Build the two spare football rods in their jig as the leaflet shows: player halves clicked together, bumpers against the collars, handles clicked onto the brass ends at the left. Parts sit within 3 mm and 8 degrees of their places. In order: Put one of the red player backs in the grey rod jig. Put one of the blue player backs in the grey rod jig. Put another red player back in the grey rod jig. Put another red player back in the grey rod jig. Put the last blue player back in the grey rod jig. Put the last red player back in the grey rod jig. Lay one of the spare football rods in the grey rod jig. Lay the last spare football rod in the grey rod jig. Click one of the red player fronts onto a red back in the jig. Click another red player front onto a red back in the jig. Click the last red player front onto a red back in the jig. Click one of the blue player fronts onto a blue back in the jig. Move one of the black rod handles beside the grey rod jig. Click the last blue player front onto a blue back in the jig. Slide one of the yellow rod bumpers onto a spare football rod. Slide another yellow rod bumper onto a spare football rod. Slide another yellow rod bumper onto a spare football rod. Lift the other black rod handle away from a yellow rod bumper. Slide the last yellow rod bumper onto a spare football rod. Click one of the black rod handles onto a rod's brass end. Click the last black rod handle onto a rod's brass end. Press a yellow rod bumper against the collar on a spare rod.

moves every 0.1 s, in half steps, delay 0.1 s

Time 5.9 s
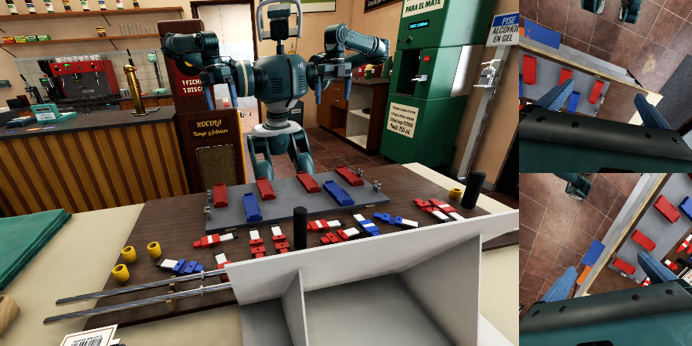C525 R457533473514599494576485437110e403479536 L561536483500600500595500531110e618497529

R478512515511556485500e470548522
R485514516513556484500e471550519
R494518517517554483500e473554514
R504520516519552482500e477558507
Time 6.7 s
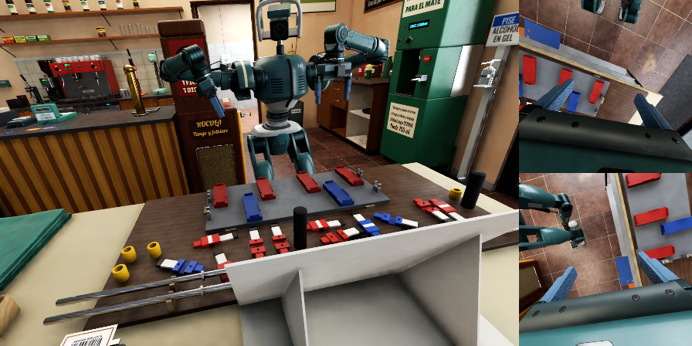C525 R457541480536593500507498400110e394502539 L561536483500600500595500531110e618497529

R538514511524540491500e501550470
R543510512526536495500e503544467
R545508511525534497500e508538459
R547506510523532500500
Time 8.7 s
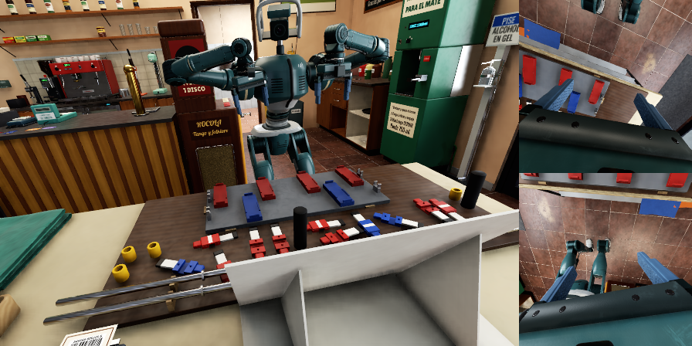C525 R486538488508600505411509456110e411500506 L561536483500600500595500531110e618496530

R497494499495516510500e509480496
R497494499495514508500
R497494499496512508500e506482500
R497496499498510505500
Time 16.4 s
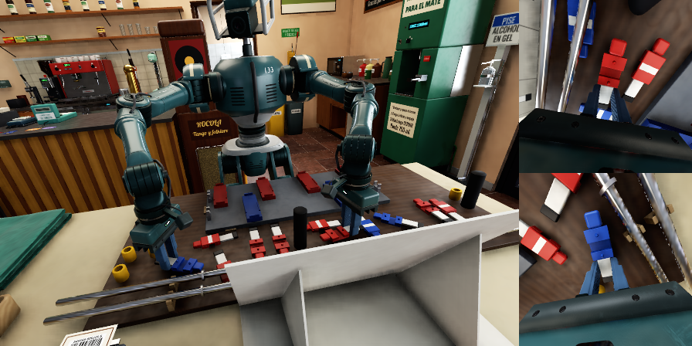C525 R437596354500600499474499403020e404520420 L547595375500600500465500594021e575525445

R554452570502540499500 L528456598500448500500e604462561
R570476589500552500500 L532480620501436502500
R577492597500560500500 L536496632501426502500
R578496599502564499500 L536498632503422501500
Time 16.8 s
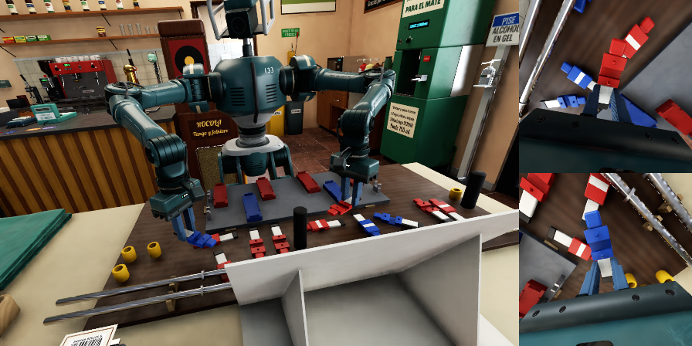C525 R450588369499600498445498417020e399513422 L553588397501600499431501572021e597520461

R578496599502568499500 L537498633503420501500
R578498599502566499500 L535500634503420501500
R577498597502562499500 L535500634501424502500
R576498595502556499500e538486488 L536500632501430502500e548494617
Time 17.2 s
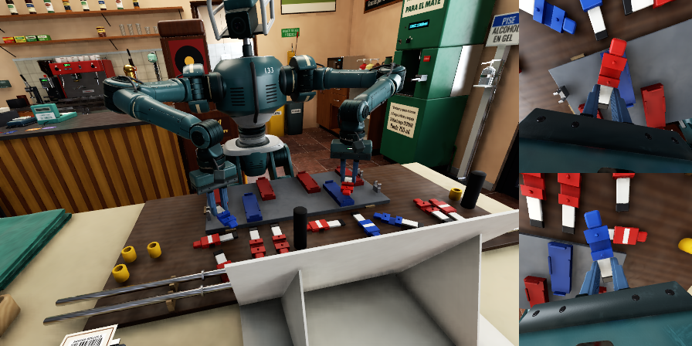C525 R467587391499600499412499452020e402510421 L561587425500600499402501522021e612519483

R566500584500546500500 L533502618503444501500
R553504568500534500500 L526506599503458501500
R536512544501518497500 L518512570503474501500
R519516523502506499500 L510516537
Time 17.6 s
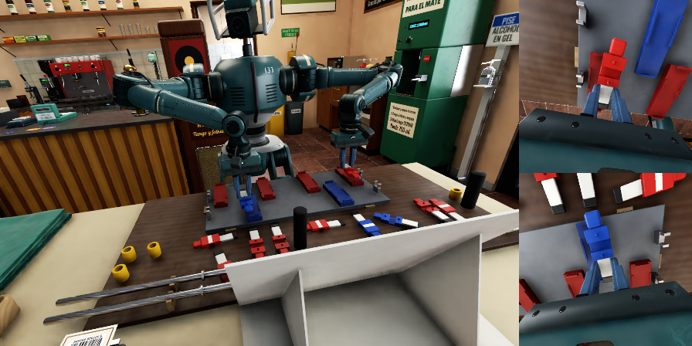C525 R480587407500600498402499481020e410509418 L567588449500600499401500484021e618519504

R505512509500502500500 L504512516502498499500
L501506504
R500500500
hold
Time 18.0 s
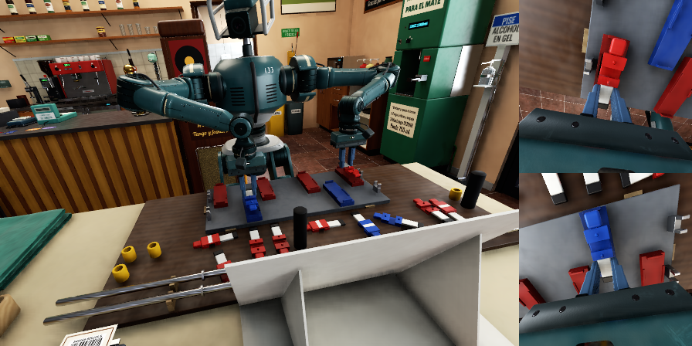C525 R481589409500600498402500482020e411510418 L568590452500600500402500482021e618519505

L500500500
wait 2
R501504502503500501500 L501502502502500499500
R501510502504500500500 L502504506504498500500
R501512502504500500500 L502506506505498502500
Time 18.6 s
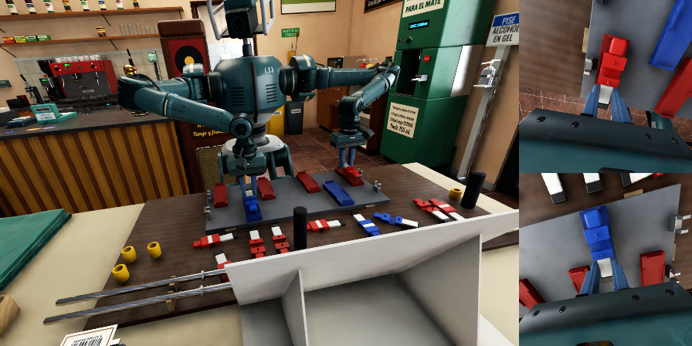C525 R482590409499600500402500482020e411511418 L568590452500600502402500481021e618519505

R500510500 L501506502504500500500
R499508498 L500508500
R501508497 L500508500
R500508500497500499500 L502508499
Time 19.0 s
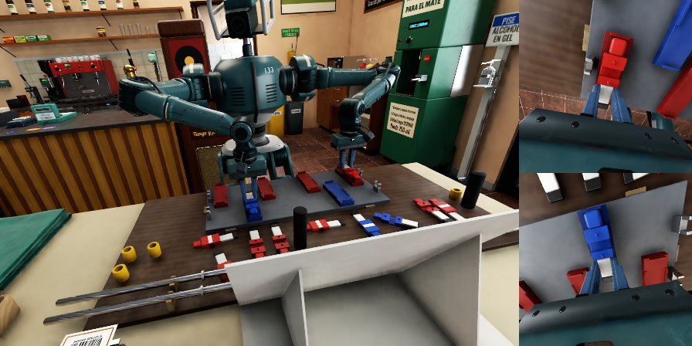C525 R482592409499600501402500482020e412512418 L568592453500600504402500481021e618520504

R500510500495500498500 L501508497
R500508500496500500500 L499510498498500501500
L498512501496500500500
L499510503496500501500
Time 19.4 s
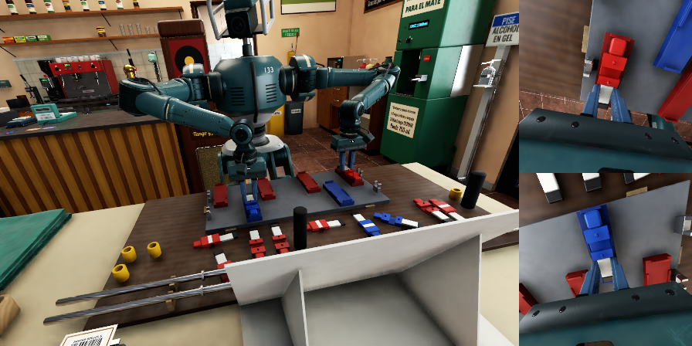C525 R482594409500600498402499482020e412512418 L568594453500600502402500481021e618520505

L500506500
hold
hold
R500502500500500500515 L500504500500500500515
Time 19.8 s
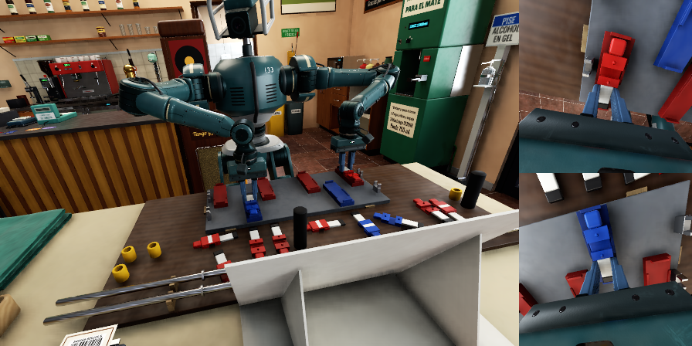C525 R482594409500600498402499482020e412512418 L568594453499600501402499481021e618520505

hold
hold
hold
L500498500
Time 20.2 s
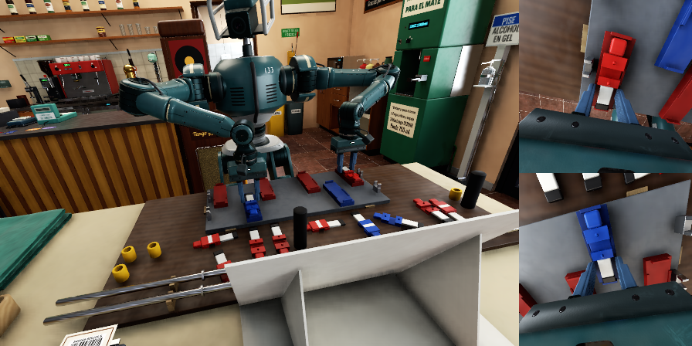C525 R482594409500600498402499482035e412512418 L568595453499600501402499481036e618521505

hold
hold
R500482496 L501482497
R502466482 L504462494
R506464442 L519446470497500499500
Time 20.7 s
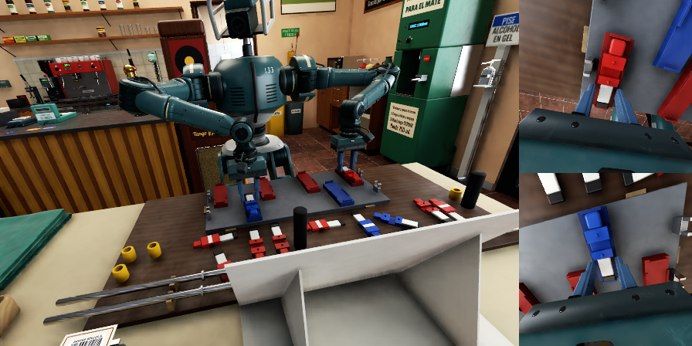C525 R482590408500600498402499482035e412511418 L569590452499600500402499481036e618520506

R510472402 L537442439497500499496
R516486377 L556460411496500500500
R516498370 L567482394495500498500e495488453
R512516395 L569498389493500498500
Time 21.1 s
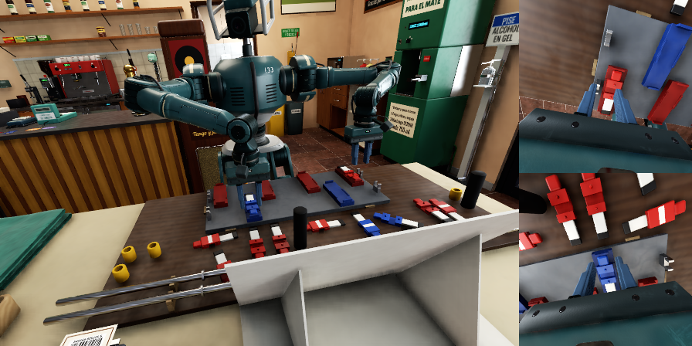C525 R484587384499600499402499482035e419513416 L579582435500600498402500481032e618517500

R509528422 L571500386493500498500
R506534459 L569502389492500496500
R503530484 L571500386490500497500
R499520498 L569502389490500497500
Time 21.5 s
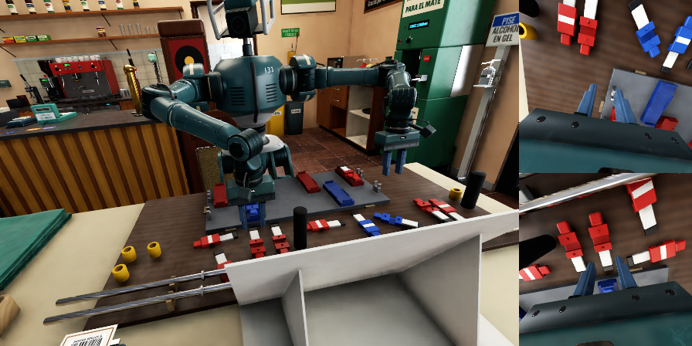C525 R486593373500600499402499482035e427518416 L594582410501600492402499481032e614518486

L571502388492500496500e463502418
Re502492499 L564506397495500498500
L559508405493500498500
L547526427
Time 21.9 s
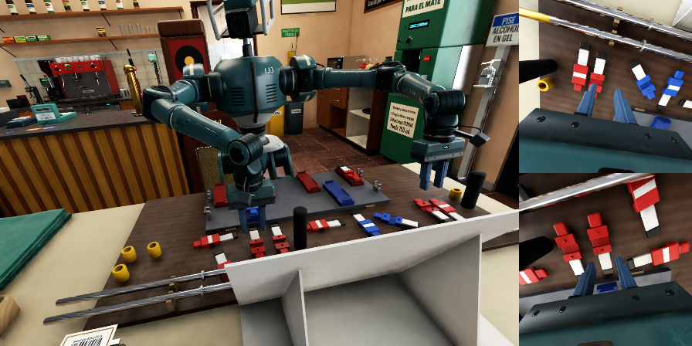C525 R485593373500600499402499482035e427517416 L608582388501599488402499481032e604519469

L529552453495500498500
L516560475
L507548491
L502528499
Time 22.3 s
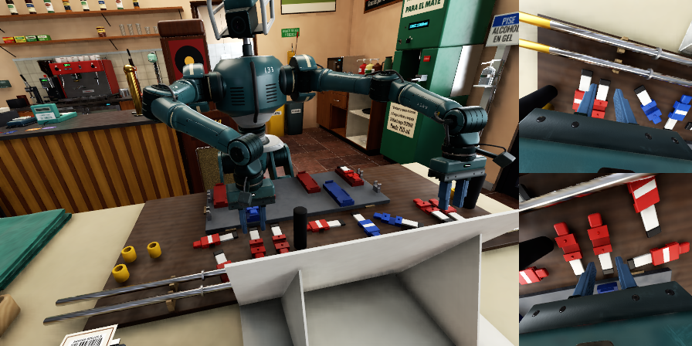C525 R486594373500600499402499482035e427517416 L612592381502599486402499481032e598525461

L500512500
L502504499499500498500
L500500500
hold
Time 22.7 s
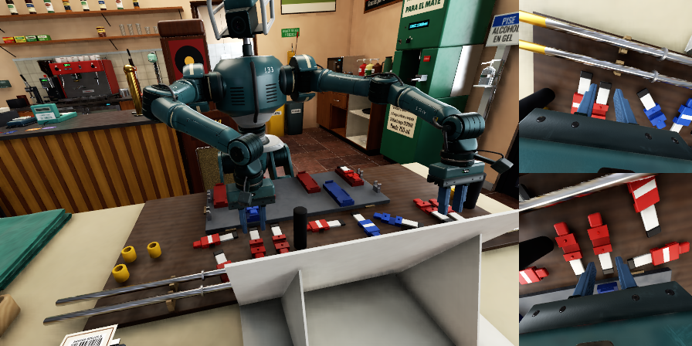C525 R486594373500600499402499482035e427517416 L612594381502599486402500481032e598525462

hold
hold
R500508500 L500510500
R500518500 L500520500
R501526502502502499500 L500528500500498500500
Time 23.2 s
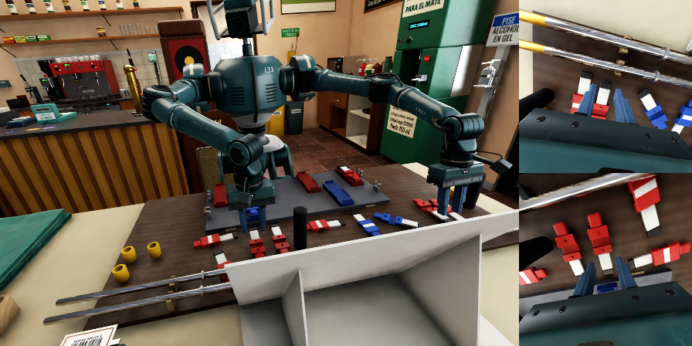C525 R486595373500600499402499482035e427518416 L612596381503599486402500481032e597526461

R501528502 L500528500500496500500
R500522500 L500522500
R500514500 L500514500
hold
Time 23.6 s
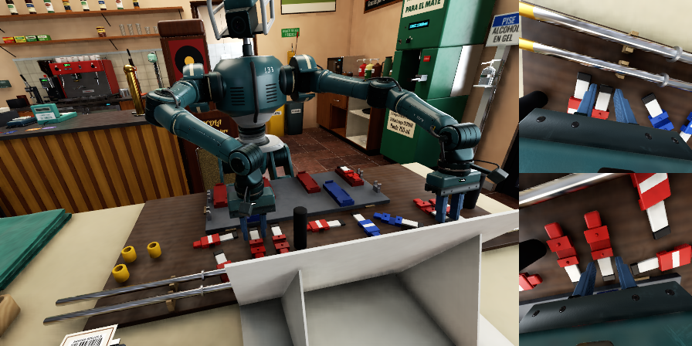C525 R486600373500600500401500483035e428521416 L612601381503599486402500480032e596529460

L500502500
R500500500500500500464 L500500500500500500468
hold
hold
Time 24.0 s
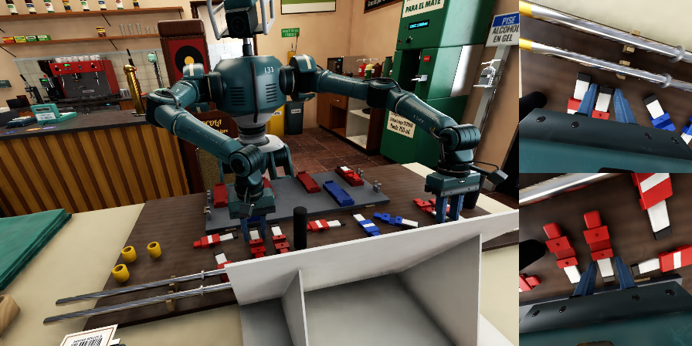C525 R486600373500600500401500483025e428521416 L612601381503599486402500480024e596529460

hold
hold
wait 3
R500480500 L500480500
R498460505 L496458501500504500500
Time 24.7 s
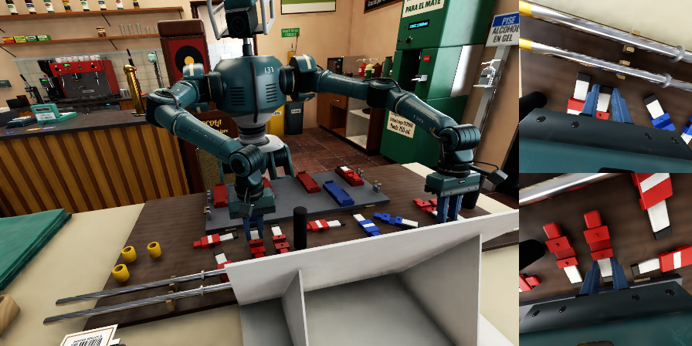C525 R485600373500600500402500483020e428521416 L612601381503599486402500480023e596528461

R480444533 L482430515503528497500
R461440566 L463416533506554493500
R447456592 L440434550508570493500
R437480611 L423466563511578494500
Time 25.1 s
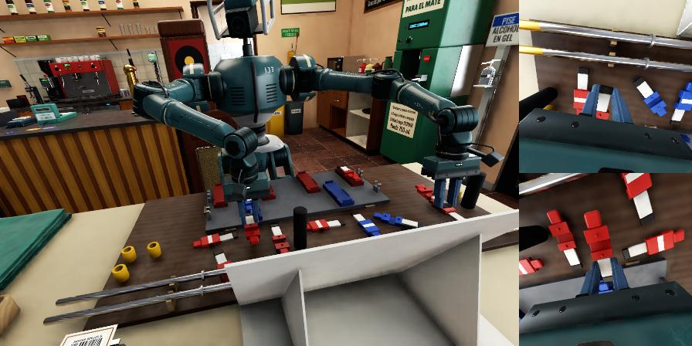C525 R480588383500600498402500483020e414511417 L607586386503599487400504507023e604520468

R433496619 L420492566511580494500
R433498619503498501500 L424498565511580496500
R433498619 L425502562512580498500
R436498616e429490537 L428502559510582498500
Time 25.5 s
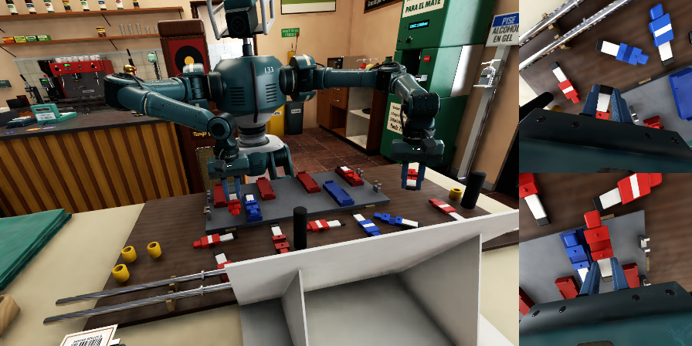C525 R466587407500600498402500482020e394508424 L590583400502600493421505562023e609518476

R444502602e442494534 L430502558508582499500
R455504581e451502529 L432502558508580499500e506494511
R471512554e470508518 L434502557509580501500e502492506
R483516530e486506507 L433500555509580501500e503496501
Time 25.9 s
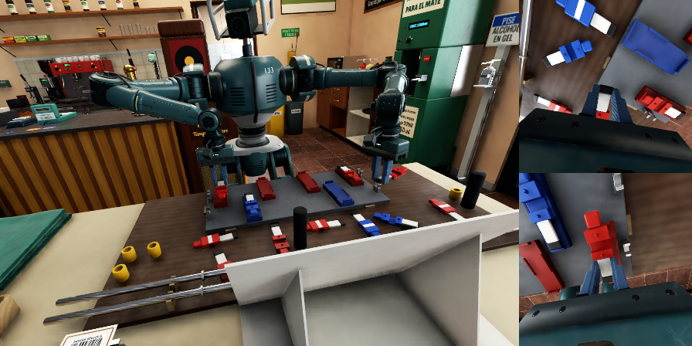C525 R455587427500600499402500482020e384508430 L575584412501600499472501596023e610517479

R494512513 L435502554508578504500e501496497
L432502558508580504500e498498494
L430500558508580505500
L428498559508580505500
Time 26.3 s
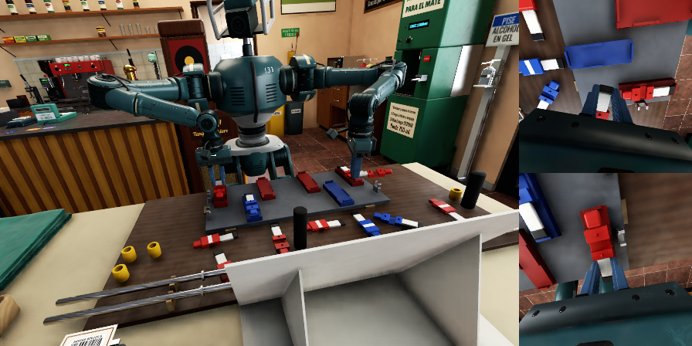C525 R454590430500600499402499482020e384509430 L561584425500600504531496595023e610517478

L427500561507580506500
L423502563505578509500
L418502567506578511500
L416502568506576511500e472502459
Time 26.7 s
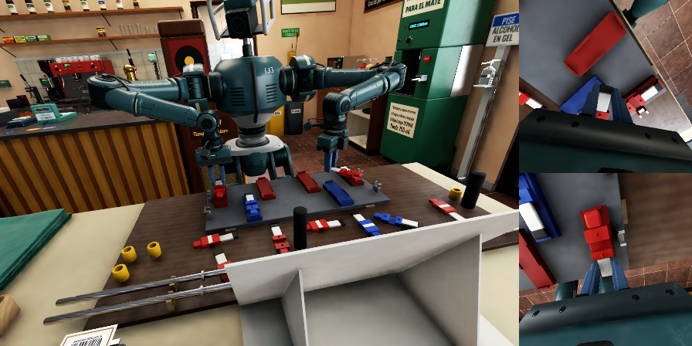C525 R454589430500600499402499482020e384509431 L545584438498600509579496561023e607518473

L421510564505568509500
L438518551505552507500
L464526530504528505500
L489528511501510504500
